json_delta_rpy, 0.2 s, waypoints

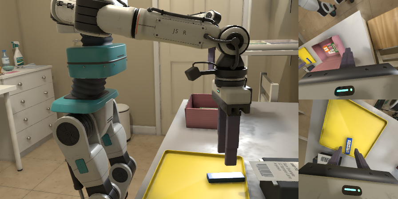R 546 -457 73, 0 0 -100, -23 97 0, 51. L 503 219 160, -1 -34 -94, 28 90 -33, 0. Base. Camera 508 -1043 361, -23 94 -26, 97 23 -4

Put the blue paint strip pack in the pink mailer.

{"right": {"position": {"x": 0.2, "y": 1.4, "z": -31.0}, "rotation": {"roll": 0.0, "pitch": 0.0, "yaw": 0.5}, "grip": 0.36}, "left": {"position": {"x": 0.3, "y": 0.0, "z": -0.1}}, "base": {"forward": 0.0, "left": 0.1, "turn_left": 0.0}}
